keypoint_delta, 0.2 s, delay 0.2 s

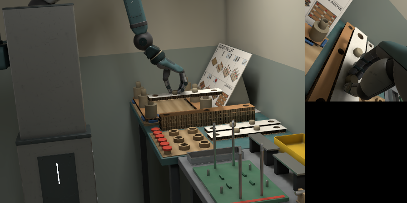R 66 413 1728, 0 100 0, 100 0 -2, 17, tips 15 30 124, 21 62 125, 4 63 125. Base. Camera 563, -1 25 97, 100 6 0

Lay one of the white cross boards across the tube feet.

R500500499515500500485500501t500512497i499492498m500495498 B590500501
